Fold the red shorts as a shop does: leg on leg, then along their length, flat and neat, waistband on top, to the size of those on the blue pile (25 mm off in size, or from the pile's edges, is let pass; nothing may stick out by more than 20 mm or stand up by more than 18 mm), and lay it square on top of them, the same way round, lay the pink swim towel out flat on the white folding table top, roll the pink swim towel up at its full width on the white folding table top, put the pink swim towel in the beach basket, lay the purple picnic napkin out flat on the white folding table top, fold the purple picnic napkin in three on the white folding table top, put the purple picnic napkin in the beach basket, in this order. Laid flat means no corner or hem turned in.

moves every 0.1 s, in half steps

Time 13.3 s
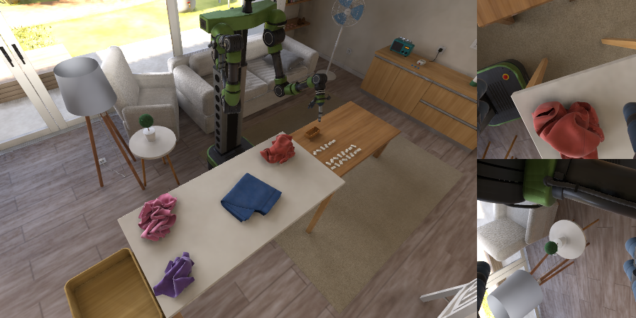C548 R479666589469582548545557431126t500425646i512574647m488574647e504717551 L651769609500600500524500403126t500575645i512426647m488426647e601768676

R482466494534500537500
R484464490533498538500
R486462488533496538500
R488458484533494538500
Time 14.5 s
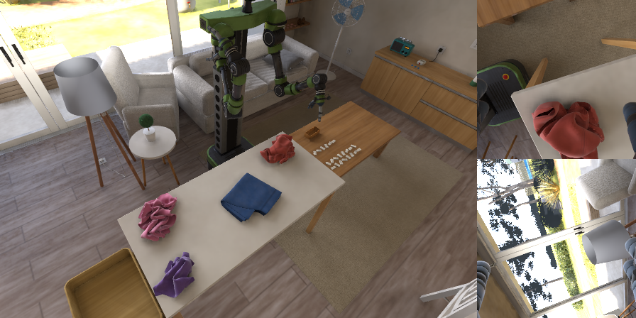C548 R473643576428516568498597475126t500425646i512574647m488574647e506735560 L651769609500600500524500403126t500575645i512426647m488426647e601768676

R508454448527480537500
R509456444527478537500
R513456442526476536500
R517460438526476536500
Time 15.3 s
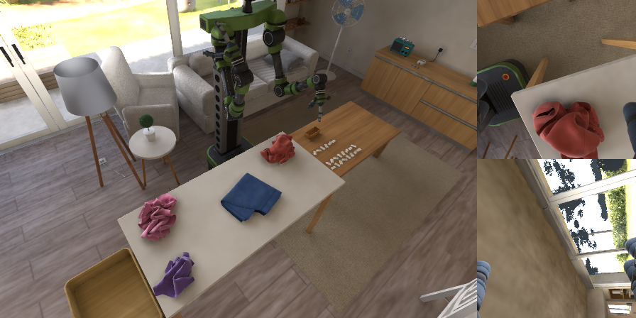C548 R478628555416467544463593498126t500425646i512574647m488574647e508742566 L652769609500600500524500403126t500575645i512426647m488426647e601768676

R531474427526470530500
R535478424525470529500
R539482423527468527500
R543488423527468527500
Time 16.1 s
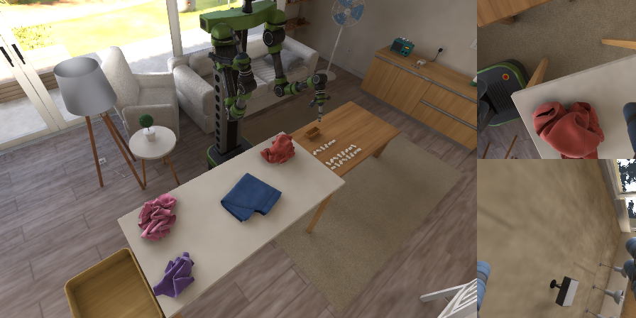C548 R492622528424436500436576505126t500425646i512574647m488574647e509747571 L652769609500600500524500403126t500575645i512426647m488426647e601768676

R556512420532466521500
R558518421532464521500
R559522423532464521500
R559528426532464518500
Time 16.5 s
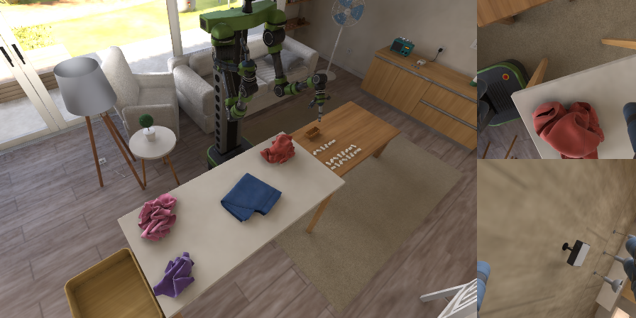C548 R501624514434429475426567505126t500425646i512574647m488574647e509749574 L652769609500600500524500403126t500575645i512426647m488426647e601768676

R560532427532466515500
R561536432532466515500
R558538439531468514500
R542530457523476510500
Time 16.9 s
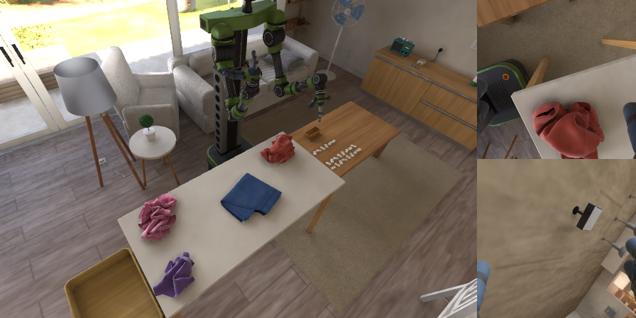C548 R511630502447431451420560502126t500425646i512574647m488574647e510751576 L652769609500600500524500403126t500575645i512426647m488426647e601768676

R523520477
R508508494
hold
hold
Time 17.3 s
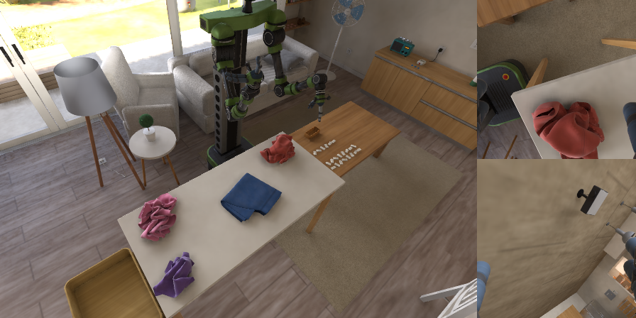C548 R515632499451433444419558500126t500425646i512574647m488574647e510752576 L652769609500600500524500403126t500575645i512426647m488426647e601768676

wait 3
R497502502
hold
hold
R517518486511490504500
R539536469522480508500
R557552455530472509500
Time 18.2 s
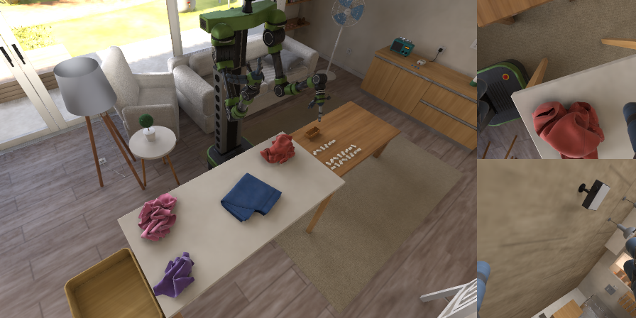C548 R517634497455435439418557499126t500425646i512574647m488574647e510752577 L652769609500600500524500403126t500575645i512426647m488426647e601768676

R563560450534470511500
R564566452536470510500
R565568456536470510500
R563572460537470509500
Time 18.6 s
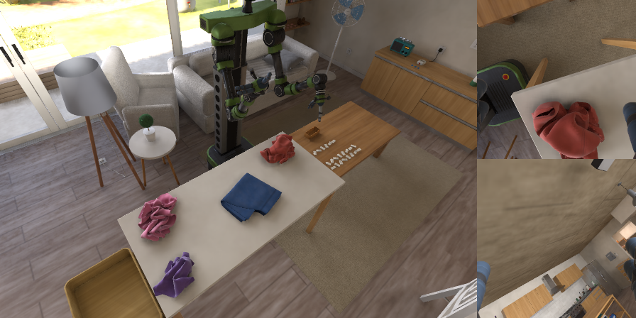C548 R526643489468444423415553497126t500425646i512574647m488574647e510754579 L652769609500600500524500403126t500575645i512426647m488426647e601768676

R558570467536472507500
R541552478527480505500
R523530490
hold
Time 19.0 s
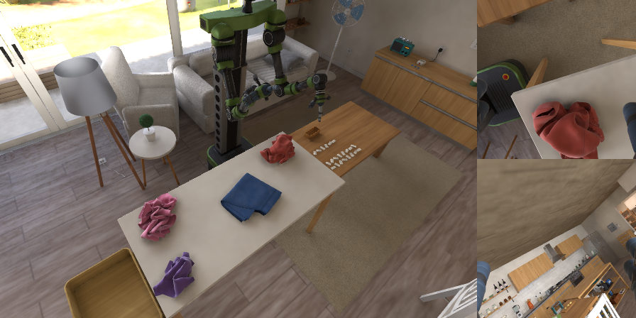C548 R535653483481458411414551494126t500425646i512574647m488574647e510755581 L652769609500600500524500403126t500575645i512426647m488426647e601768676

hold
hold
hold
R519524498512492503500
R537548491525482503500
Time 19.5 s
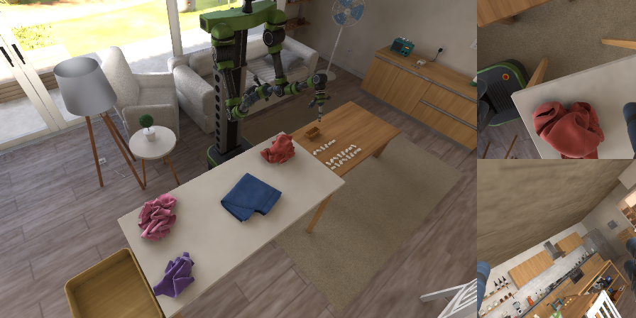C548 R536654483483460410414551494126t500425646i512574647m488574647e510755581 L652769609500600500524500403126t500575645i512426647m488426647e601768676

R553570489537476504500
R557580491539474505500
R555584495541474503500
R553588499541476503500
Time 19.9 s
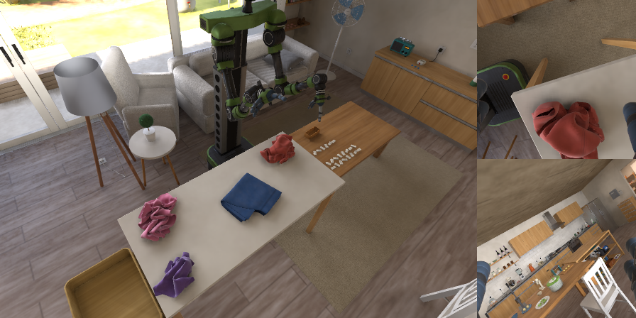C548 R546667481497480402414550492126t500425646i512574647m488574647e511756583 L652769609500600500524500403126t500575645i512426647m488426647e601768676

R551590503541476503500
R549592507544478504500
R547592514544480504500
R543592519544480504500
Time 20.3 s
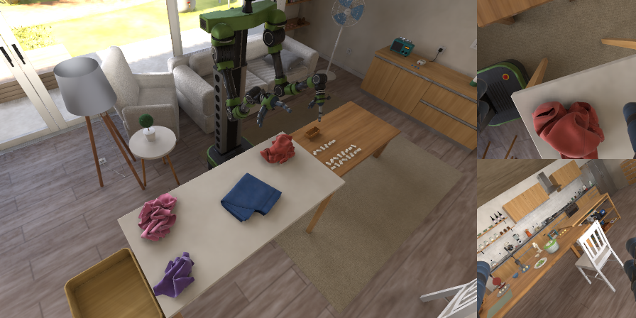C548 R554682481509503400414550494126t500425646i512574647m488574647e511758585 L652769609500600500524500403126t500575645i512426647m488426647e601768676

R540594525544482504500
R535596528545484505500
R533596532547486504500
R529594536547486504500
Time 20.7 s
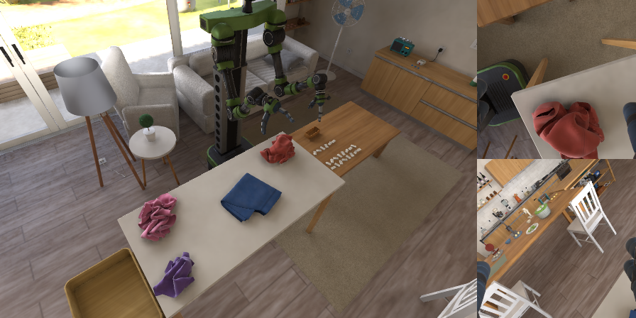C548 R561698485518527405413549498126t500425646i512574647m488574647e511759587 L652769609500600500524500403126t500575645i512426647m488426647e601768676

R525592541547486504500
R523590545546488507500
R518590549546490507500
R515590554546492507500
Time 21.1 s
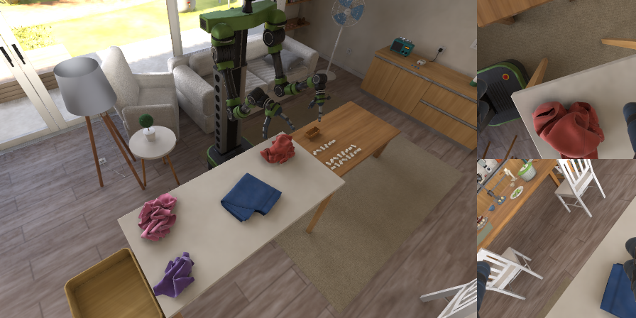C548 R565713492523551417412547504126t500425646i512574647m488574647e511760589 L652769609500600500524500403126t500575645i512426647m488426647e601768676

R510588558546494507500
R508584562547494508500
R505580565547496508500
R502578567546496510500
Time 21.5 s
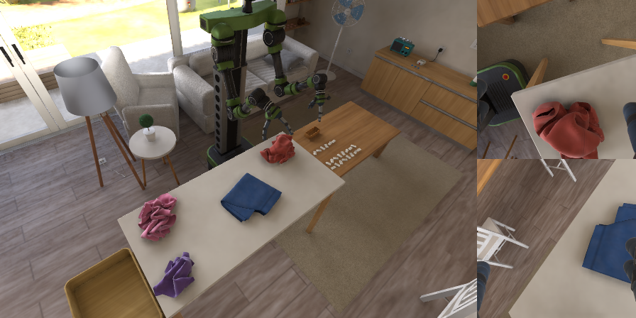C548 R567725500523569431410542511126t500425646i512574647m488574647e511761591 L652769609500600500524500403126t500575645i512426647m488426647e601768676

R499576570546498510500
R495572571547500511500
R490568574546502512500
R485564575546502512500
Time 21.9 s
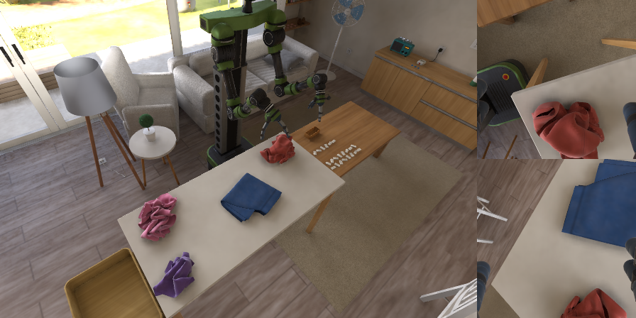C548 R566739513519587454407531521126t500425646i512574647m488574647e512762593 L652769609500600500524500403126t500575645i512426647m488426647e601768676

R482562578544504514500
R481558579544504514500
R478554581544506517500
R476550583544506517500
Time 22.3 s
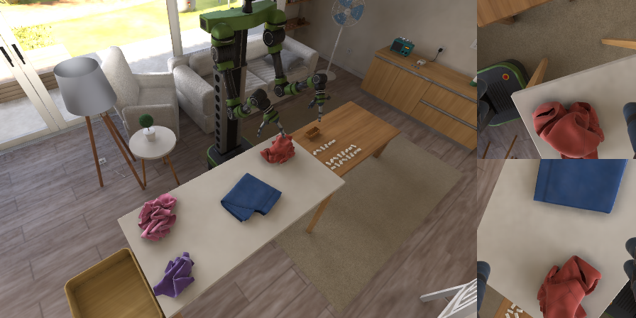C548 R563749526511596476406518529126t500425646i512574647m488574647e511764595 L652769609500600500524500403126t500575645i512426647m488426647e601768676

R473546582542508518500
R472540578539508517500
R478528556528506513500
hold
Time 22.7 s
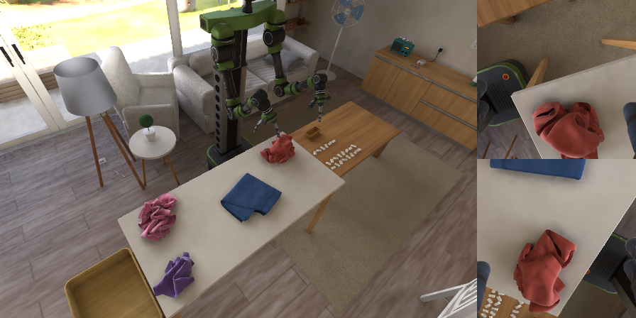C548 R559756539501600497407502536126t500425646i512574647m488574647e511765597 L652769609500600500524500403126t500575645i512426647m488426647e601768676

hold
hold
R500502503
hold
hold
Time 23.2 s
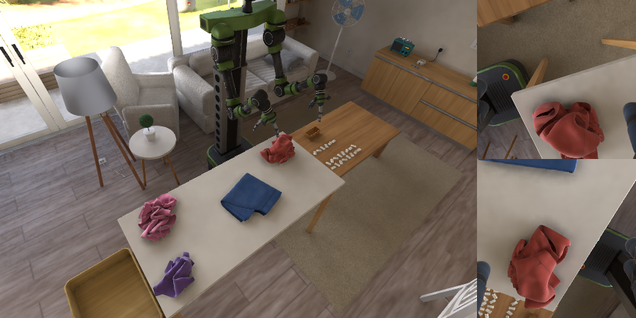C548 R559756540500600500407500536126t500425646i512574647m488574647e511765597 L652769609500600500524500403126t500575645i512426647m488426647e601768676

L468508498499512498500t500496500i500504500m500504500
L438516493499526498500t500488500i500512500m500512500
L413524490500536500500t500488500i500512500m500512500
L404526492500540500500t500489500i500511500m500511500
